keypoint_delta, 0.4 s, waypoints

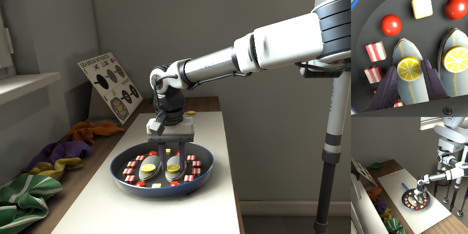R -26 346 652, 0 100 0, -99 0 10, 35. Base. Camera 391, -2 31 95, 100 6 0

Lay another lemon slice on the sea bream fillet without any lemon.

R500501500521500498479500502 B500500500
